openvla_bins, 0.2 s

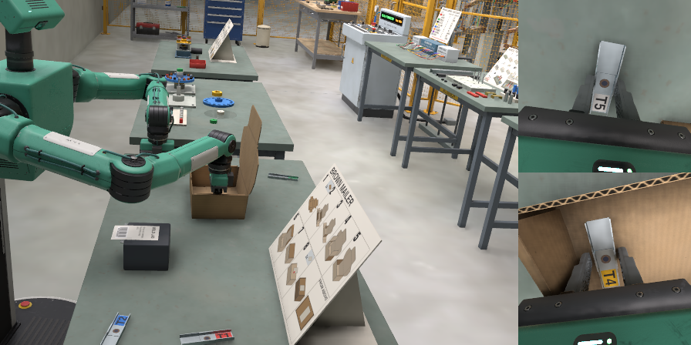R -132 107 1740, -9 93 36, -13 -37 92, 38. L -354 6 1947, -9 93 36, 99 4 15, 29. Base. Camera 760, 8 -93 -36

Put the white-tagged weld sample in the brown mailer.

129 125 127 128 128 128 88 137 101 114 130 118 123 43 128 128 128
